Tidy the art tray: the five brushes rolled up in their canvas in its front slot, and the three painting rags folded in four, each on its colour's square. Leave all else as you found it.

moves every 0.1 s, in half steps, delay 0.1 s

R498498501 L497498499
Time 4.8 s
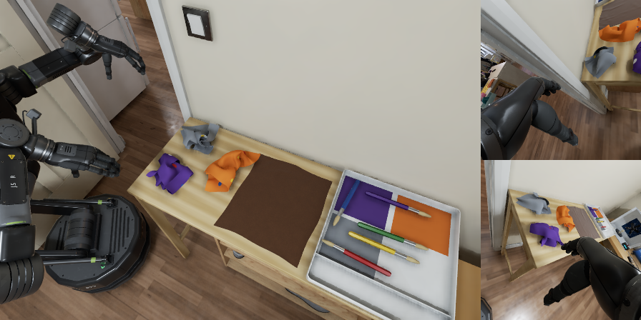C554 R387653354500600500598500521096t515488623i521606624m504606625r487607622l472604602e374636277 L392637447500600501402500479096t515512623i521394624m504394625r487393622l472396602e336640493

R497492499 L497492499
R496480499e498494505 L496478499e497484497
R496464499501500497500e494484506 L494464500499500498500e492470495
R494452500e492472507 L493450498e492462490
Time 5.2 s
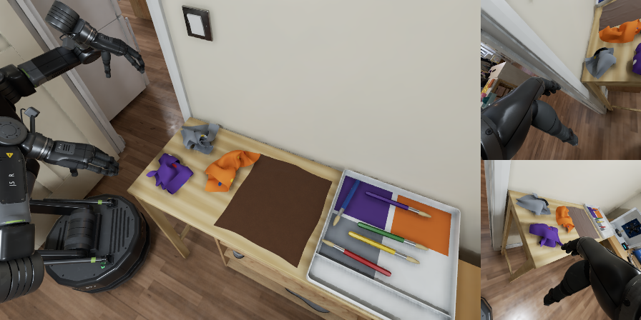C554 R387650354500600500598500521096t515488623i521606624m504606625r487607622l472604602e374636278 L391634447500600500402500479096t515512623i521394624m504394625r487393622l472396602e337638493

R495450498e493470509 L496448499e497462486
R499452498e492468507 L500452500502500499500e495462487
R500460500e491468503 L500460500e492466490
R498460501e491468503 L498462501e493466492
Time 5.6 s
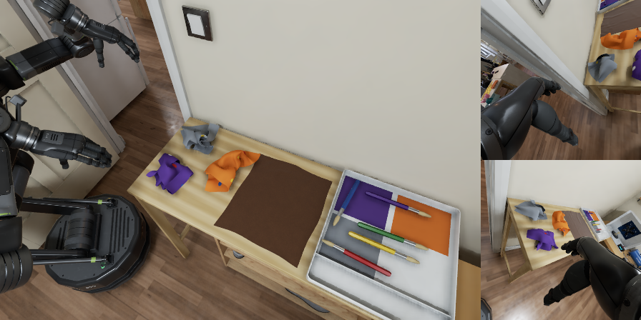C554 R387640354501600500598499521096t515488623i521606624m504606625r487607622l472604602e372629279 L391624447501600501402501479096t515512623i521394624m504394625r487393622l472396602e335629490

R498462501e491470503 L497464499e493468492
R498462501e490468502 L497462499e493466492
R500460500e491466503 L500458500e493464492
R500460500e492468503 L500460500e493466492
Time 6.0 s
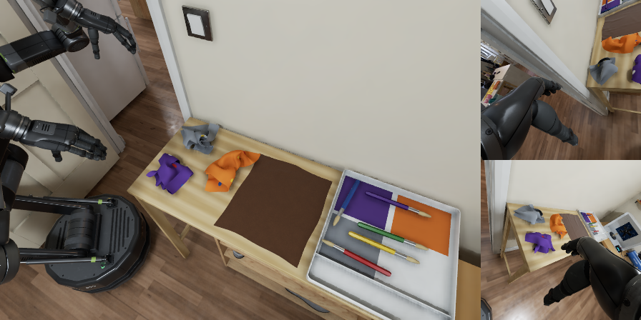C554 R387632354501600501598499521096t515488623i521606624m504606625r487607622l472604602e370622280 L391616447501600501402501479096t515512623i521394624m504394625r487393622l472396602e334622489

R498460501e493468505 L500460500e495466491
R498460501e493470505 L500460500e497466491
R500462500500500500500e493472505 L498464501e497470491
R500472500e492478503 L498472501498500501500e495476493
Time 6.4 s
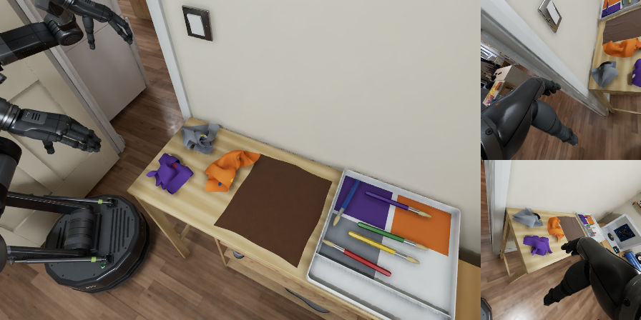C554 R387623354501600501598499521096t515488623i521606624m504606625r487607622l472604602e369615281 L391607447501600501402501479096t515512623i521394624m504394625r487393622l472396602e333614487

R499484498498500501500e495490504 L500484500e496484495
Re499504504 L500496500
hold
hold
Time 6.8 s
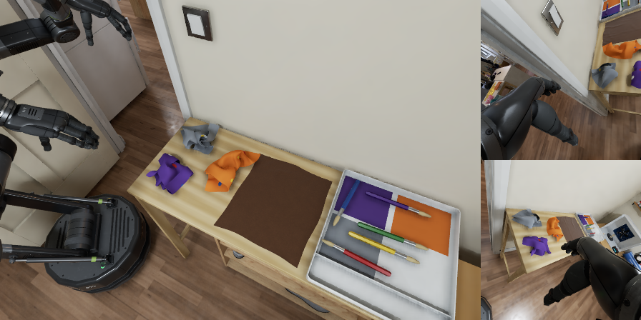C554 R387621354500600500598500521096t515488623i521606624m504606625r487607622l472604602e367613281 L392605447500600500402500479096t515512623i521394624m504394625r487393622l472396602e332611486

hold
R496496501
B500498502
B499493507
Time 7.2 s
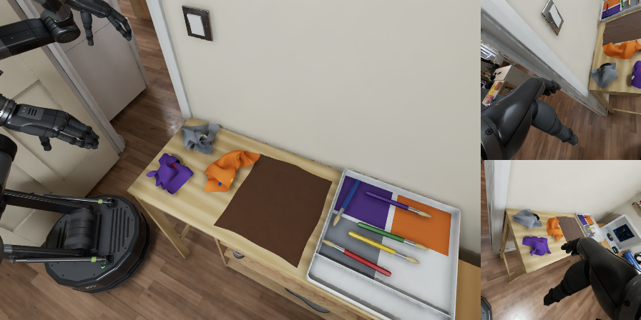C554 R387621354500600500598500521096t515488623i521606624m504606625r487607622l472604602e368613282 L392605447500600500402500479096t515512623i521394624m504394625r487393622l472396602e332611486

B498486515
B497477524
B497470532
B496463538
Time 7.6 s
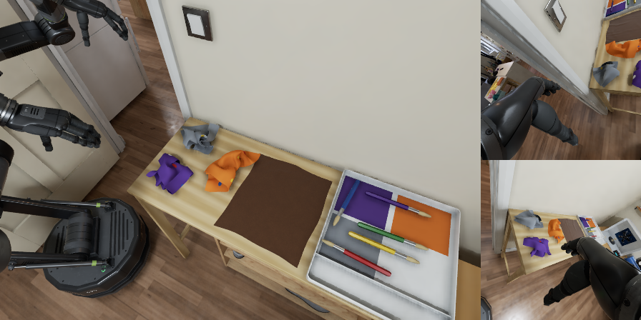C554 R389621354500600499596500527096t515488623i521606624m504606625r487607622l472604602e372613280 L388605446500600500404500473096t515512623i521394624m504394625r487393622l472396602e328611482

B496457545
B495451551
B495446557
B495442561
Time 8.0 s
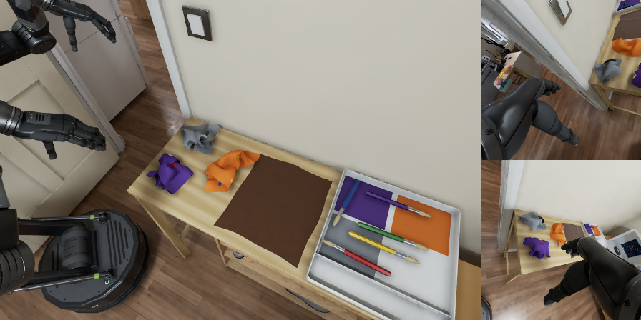C554 R394621349500600500592500540096t515488623i521606624m504606625r487607622l472604602e387613275 L380605441500600500408500460096t515512623i521394624m504394625r487393622l472396602e315611469

B495439565
B495436567
B495435568
L500498500501500502500 B495434569
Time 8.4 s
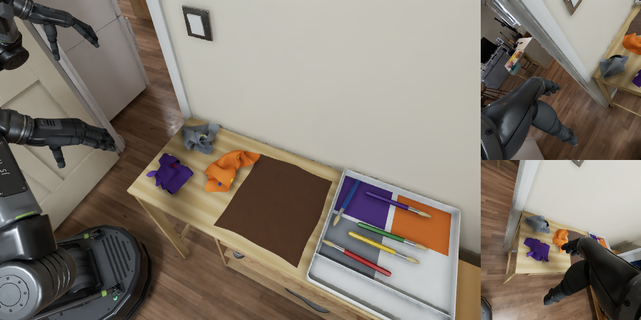C554 R401621345500600500582500557096t515488623i521606624m504606625r487607622l472604602e409613271 L369605432501600500418501442096t515512623i521394624m504394625r487393622l472396602e300611448

B496436568
B496436567
B495439564
B495442561
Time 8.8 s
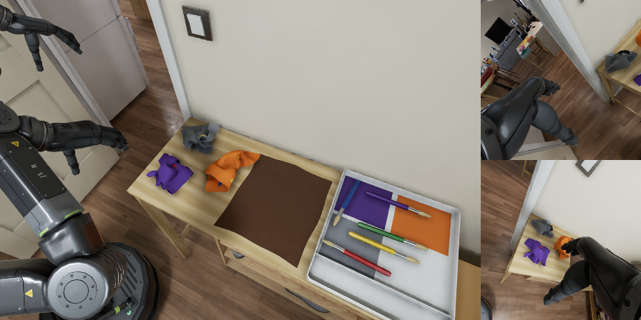C554 R410621343500600500568500573096t515488623i521606624m504606625r487607622l472604602e433613272 L360605421500600500432500427096t515512623i521394624m504394625r487393622l472396602e290611422

B495446557
B495451551
B496456546
B497463539
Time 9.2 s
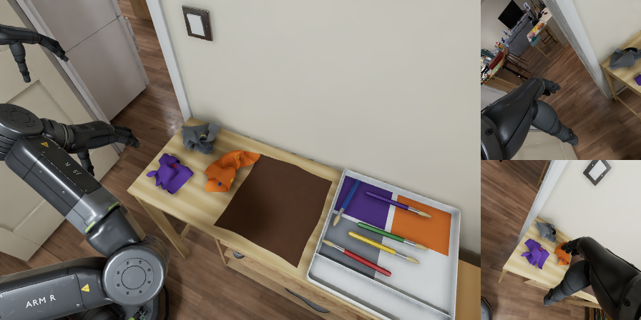C554 R417621342500600500555500584096t515488623i521606624m504606625r487607622l472604602e452613276 L355605411499600501445500416096t515512623i521394624m504394625r487393622l472396602e285611399

R495498504500500500500 B497469532
R496498501 L496500501 B497477524
B498485516
B499493508
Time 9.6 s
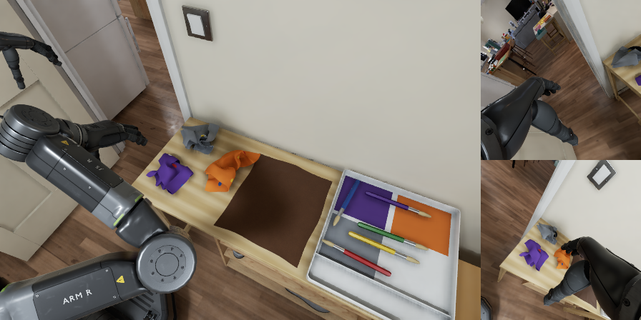C554 R421621342500600500547500588096t515488623i521606624m504606625r487607622l472604602e463613281 L353605406499600500453500412096t515512623i521394624m504394625r487393622l472396602e285611386

B500497502
B500493500
B501486500
B502478500
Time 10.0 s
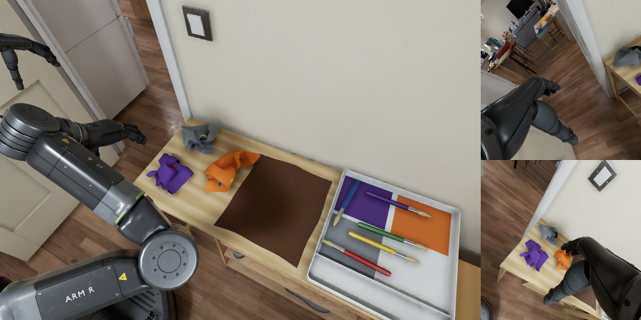C554 R422621343501600500546500589096t515488623i521606624m504606625r487607622l472604602e465613281 L353605405500600500454500411096t515512623i521394624m504394625r487393622l472396602e286611384

B502470499
B502464499
B503459500
B504453500
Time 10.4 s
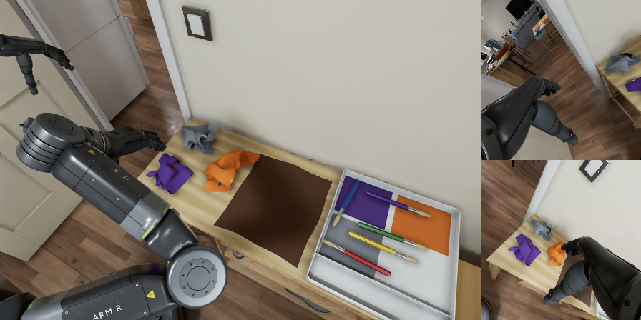C554 R436621336500600500547500588096t515488623i521606624m504606625r487607622l472604602e477613275 L367605399499600500454500411096t515512623i521394624m504394625r487393622l472396602e298611379

B504448500
B504444500
B504441500
B504438499
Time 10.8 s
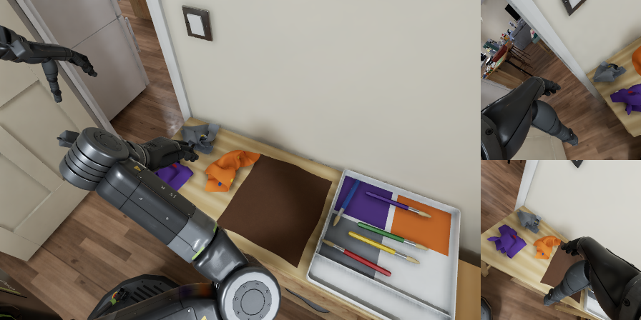C554 R457621327500600500546500589096t515488623i521606624m504606625r487607622l472604602e497613267 L388605390500600500454500411096t515512623i521394624m504394625r487393622l472396602e318611370

B504437499
B505436500
B505435500
B504436500
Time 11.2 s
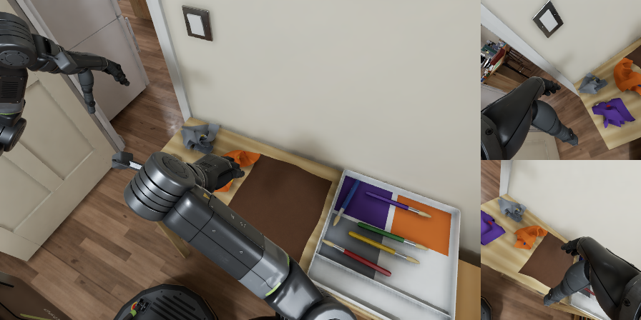C554 R483621315500600500547500589096t515488623i521606624m504606625r487607622l472604602e523613255 L415605378499600500454500411096t515512623i521394624m504394625r487393622l472396602e344611359

B504437499
B504440499
B504442500
B504447500
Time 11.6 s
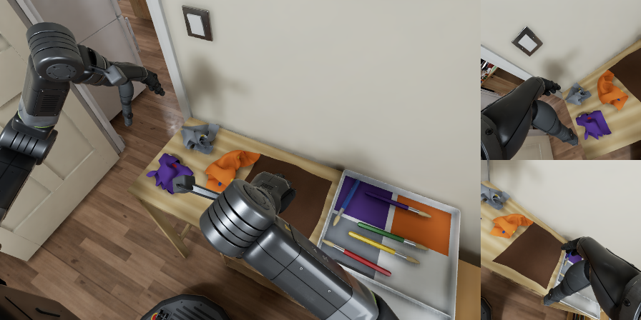C554 R509621304500600500547500588096t515488623i521606624m504606625r487607622l472604602e549613244 L440605367499600500454500411096t515512623i521394624m504394625r487393622l472396602e369611348

B504451500
B503456500
B503462500
B502468499
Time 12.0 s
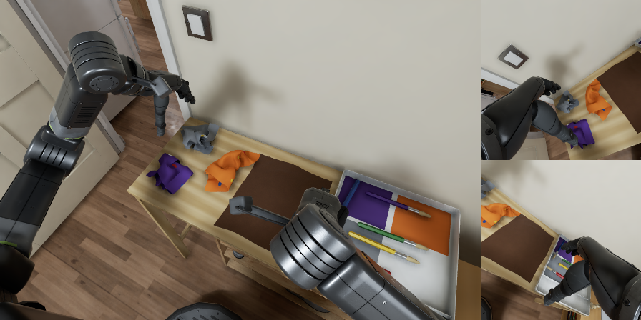C554 R528621296500600500547500588096t515488623i521606624m504606625r487607622l472604602e569613235 L460605359499600500454500411096t515512623i521394624m504394625r487393622l472396602e389611339

B502475499
B501482500
B501489500
hold
